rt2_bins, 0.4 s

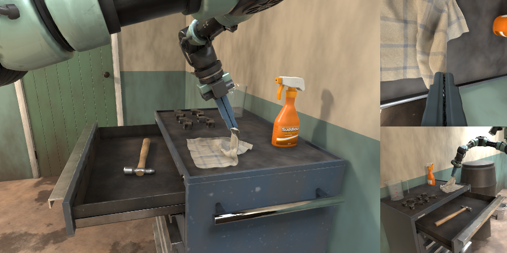R 472 297 215, 44 0 -90, 89 -6 44, 1. Camera 205 -278 405, 24 92 -30, 97 -25 2

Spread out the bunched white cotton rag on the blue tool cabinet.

0 156 126 134 128 149 128 255
